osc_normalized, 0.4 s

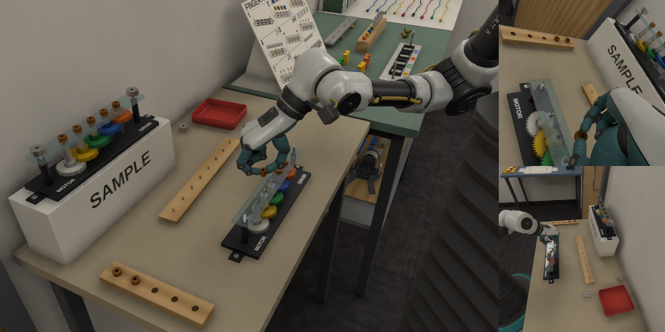R 392 -326 103, 0 0 -100, 100 -4 0, 3, tips 18 33 106, 18 59 108, 7 45 63, -10 43 56, -22 42 51. Base. Camera 605 302 608, -23 -77 -59, -96 28 0

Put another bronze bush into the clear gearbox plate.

[-0.110, -0.058, -0.100, 0.000, 0.000, 0.000, 0.99, 0.000, 0.000, 0.000, 0.000, 0.000, 0.000, 0.000, 0.000, 0.000, 0.000, 0.000, 0.000, 0.000, 0.000, 0.000, 0.000, 0.000, 0.000]
